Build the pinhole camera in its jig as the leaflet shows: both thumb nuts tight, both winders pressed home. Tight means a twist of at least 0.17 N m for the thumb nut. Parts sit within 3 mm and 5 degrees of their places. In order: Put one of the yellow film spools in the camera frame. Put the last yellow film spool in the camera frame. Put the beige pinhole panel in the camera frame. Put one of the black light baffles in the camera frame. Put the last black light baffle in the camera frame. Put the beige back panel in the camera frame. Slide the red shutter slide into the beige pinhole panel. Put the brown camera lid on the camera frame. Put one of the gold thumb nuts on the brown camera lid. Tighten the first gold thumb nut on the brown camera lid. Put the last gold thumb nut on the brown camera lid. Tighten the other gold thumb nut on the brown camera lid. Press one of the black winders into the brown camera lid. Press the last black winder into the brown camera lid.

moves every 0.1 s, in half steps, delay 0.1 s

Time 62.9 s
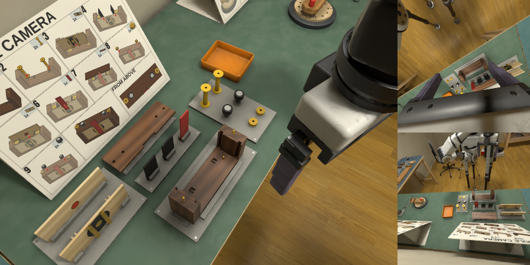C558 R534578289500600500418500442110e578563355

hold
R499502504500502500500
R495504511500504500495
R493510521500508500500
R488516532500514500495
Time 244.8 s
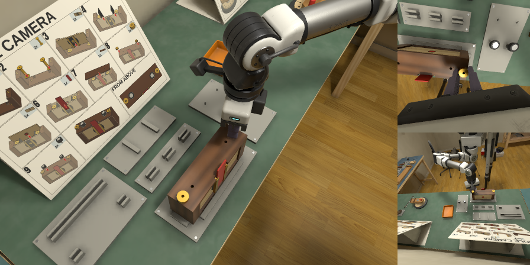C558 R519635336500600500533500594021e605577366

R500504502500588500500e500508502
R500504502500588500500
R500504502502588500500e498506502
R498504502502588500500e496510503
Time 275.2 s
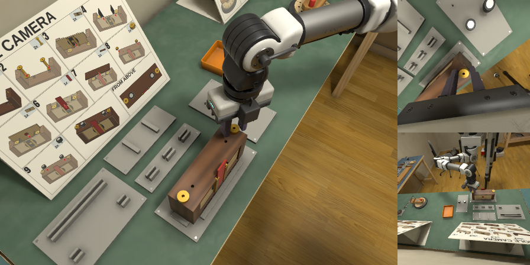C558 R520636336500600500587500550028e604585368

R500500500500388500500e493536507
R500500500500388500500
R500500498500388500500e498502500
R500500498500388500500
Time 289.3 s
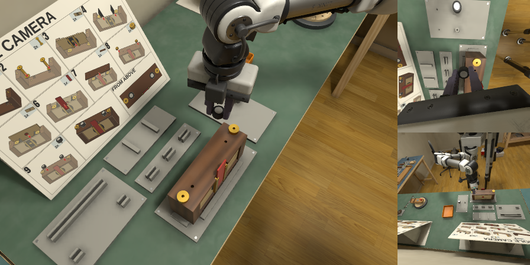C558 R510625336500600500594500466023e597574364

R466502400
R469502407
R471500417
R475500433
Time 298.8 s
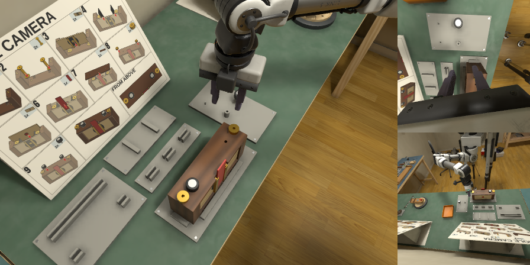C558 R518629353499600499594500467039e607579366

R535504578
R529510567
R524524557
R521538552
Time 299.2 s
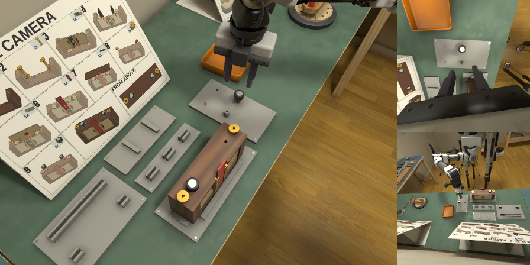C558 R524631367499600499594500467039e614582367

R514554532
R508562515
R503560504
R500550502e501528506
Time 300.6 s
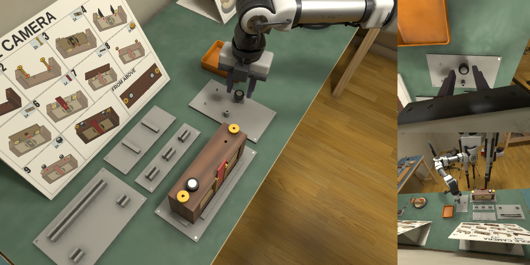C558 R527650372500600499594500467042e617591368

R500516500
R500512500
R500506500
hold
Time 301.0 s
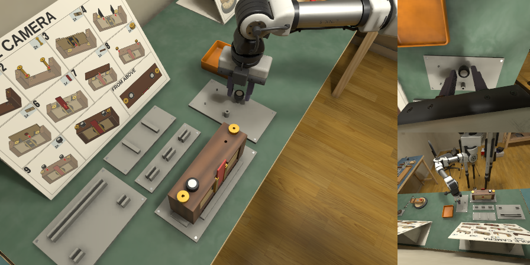C558 R527652372500600499594500467034e617593369

R500500500502500500466
hold
hold
hold
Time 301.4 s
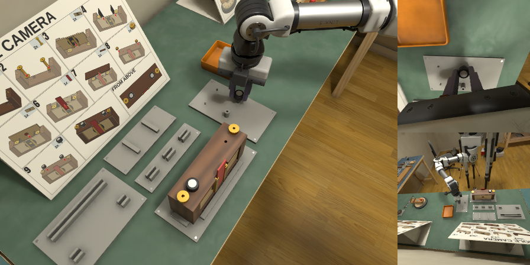C558 R527653372500600500594500467023e617592369

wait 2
R500492500
R500482500
R500474502
R500470502
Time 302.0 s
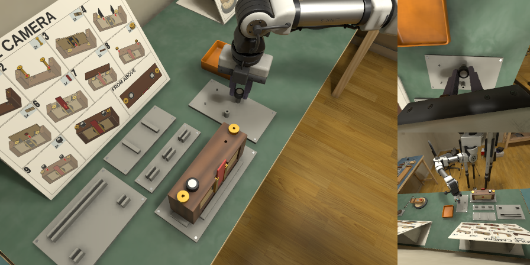C558 R527650372500600500594500467023e617591368

R500466502
R502460502
R502450500
R500442498
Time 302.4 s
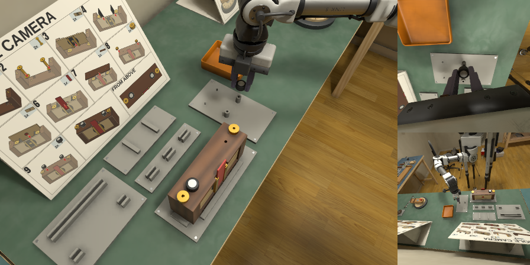C558 R527643373500600500594500467023e617588368

R500438498
R497440496
R494448483e489480495
R490458467
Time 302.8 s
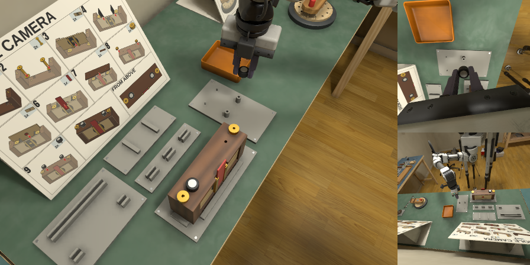C558 R527630372500600500594500467023e616582366

R488476453
R485488446
R480498430
R479498418
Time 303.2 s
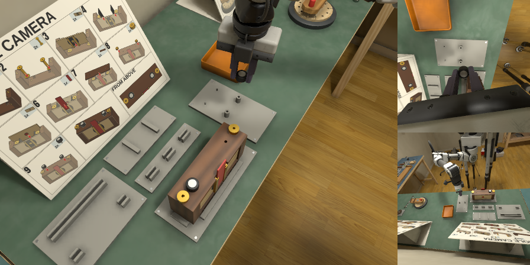C558 R524625362500600500594500467023e614579366

R478498408
R475500406498500500500
R476502414
R480502426
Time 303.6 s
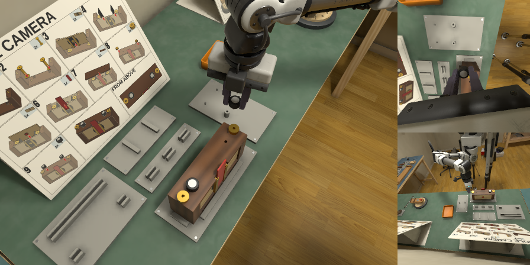C558 R519625343500600500594500467023e607575365

R484500442
R486504455
R490512469e478506501
R495522480
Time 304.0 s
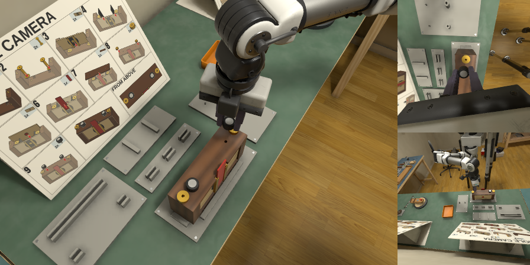C558 R516626332500600500594500466023e600573364

R499524490
R499520496
R500512500
hold
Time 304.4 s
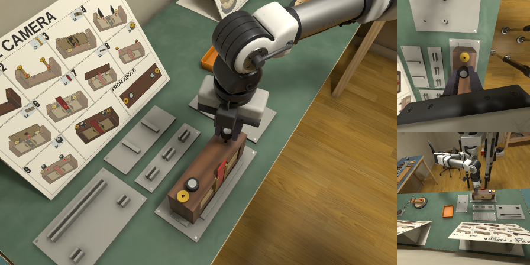C558 R515630330500600500594500467023e598575365

hold
hold
R500500498
R499502496
hold
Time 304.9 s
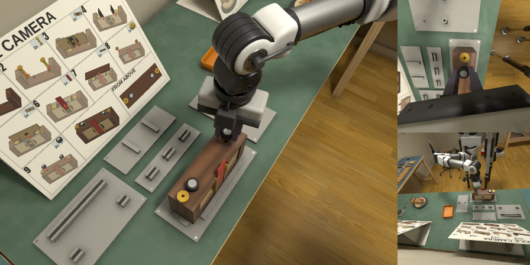C558 R515631329500600500594500467023e598575365

R500502498
R500502498
hold
hold
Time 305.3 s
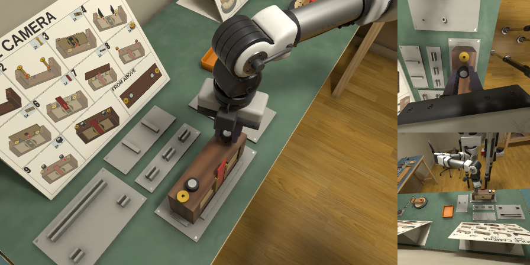C558 R515631329500600500594500467023e598575365

hold
R500502500
R500504500
R500506502
R500506502
R500506500
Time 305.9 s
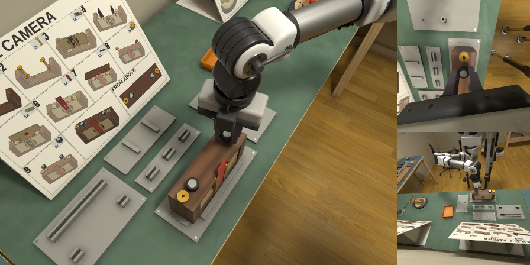C558 R515632329500600500594500467023e598576365

hold
R498506500
R500506500
R500504500
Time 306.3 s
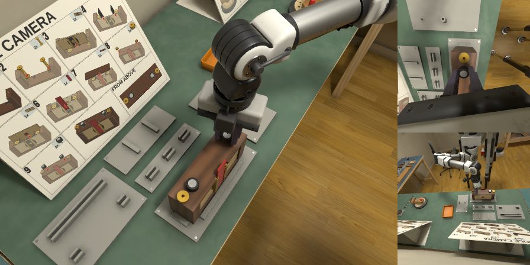C558 R515633329500600500594500467023e598576365

hold
hold
R500504500
R500506500
R502506500
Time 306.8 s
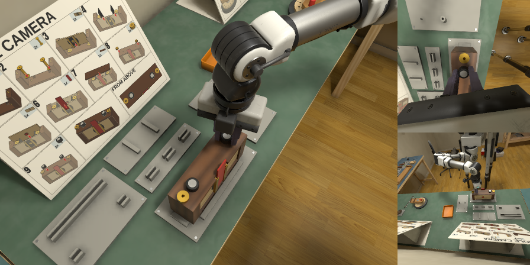C558 R515634329500600500594500467023e598576365

R502506500
R500506500
R500506500
R500506500
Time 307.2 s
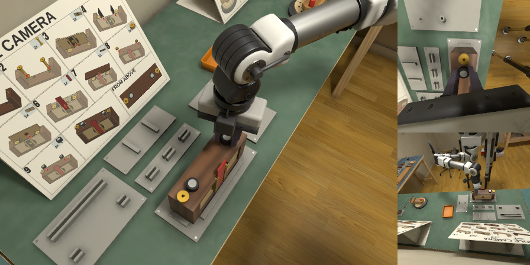C558 R515635329500600500594500467023e598577365

R500506500
R500506500
R500508500
R500510500
R500514500
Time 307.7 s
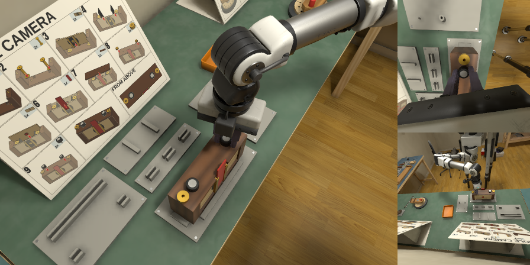C558 R515636329499600500594500467023e598577365

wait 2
R500512500
R500508500
R500504500
R500502500
R500498500
R500494500
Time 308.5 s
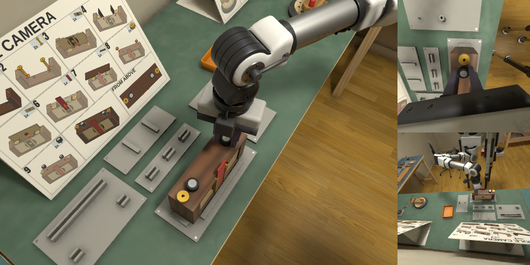C558 R515636329500600500594500467023e598577365

hold
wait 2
R500498500
R500500500
R500502500
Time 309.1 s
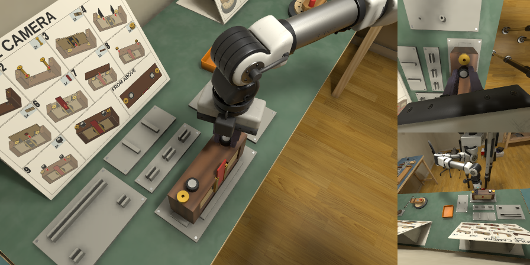C558 R515636329500600500594500467023e598577365

R500504500
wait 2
R500504500500500500514
R500504500500500500513
hold
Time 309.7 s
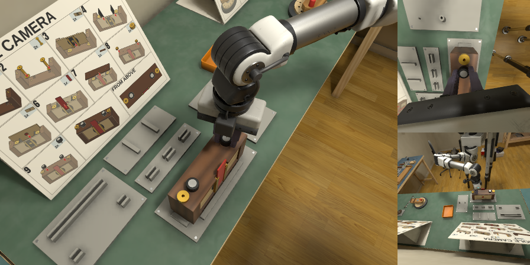C558 R515636329500600499594500466023e598577365

hold
hold
hold
R500496500
R500488500
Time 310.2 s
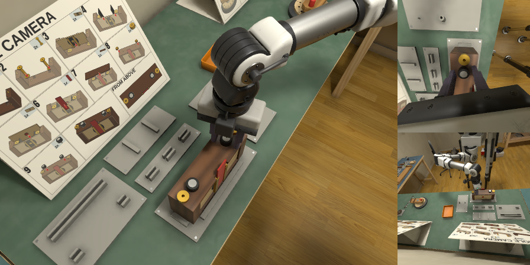C558 R515636329500600499594500467037e598577365

R500474500
R498460500500500500504
R498448500500500500508
R499440496e497478490
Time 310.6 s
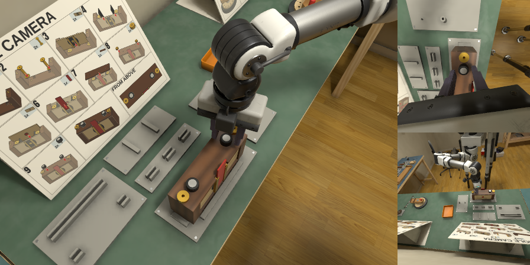C558 R515630329500600499594500466036e598573364

R500430488500500498520
R501420476
R501418466500500500513e487462482
R503424459e479484491
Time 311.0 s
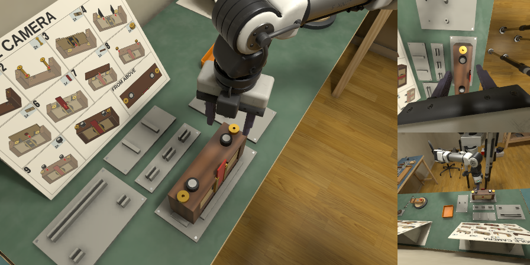C558 R515615326500600499594500467063e597567361

R503436461500500500507e473498496
R502450467
R503462475500500500503
R502474484
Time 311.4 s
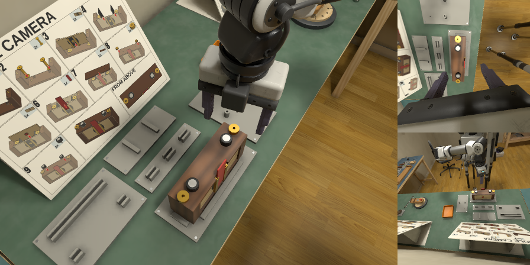C558 R515602318500600500594500466080e593564359

R501486490
hold
hold
hold
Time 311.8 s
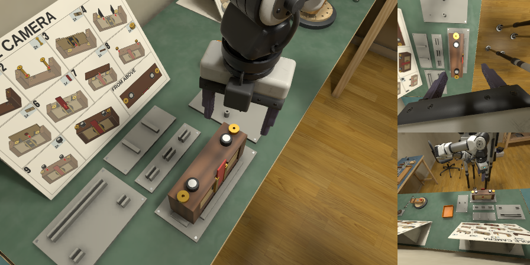C558 R516600316500600500594500467080e592563359

hold
hold
hold
hold
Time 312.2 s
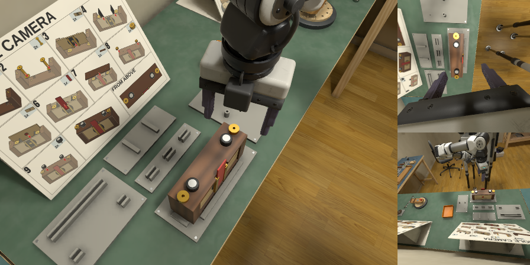C558 R516600316500600499594500467080e592563359

hold
hold
hold
hold
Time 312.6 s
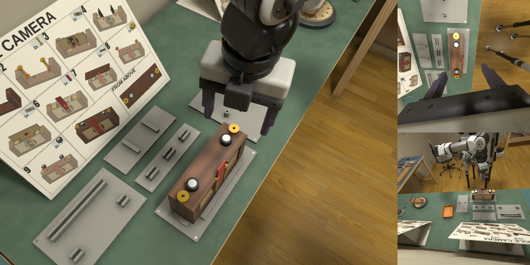C558 R516600316500600499594500467080e592563359

done
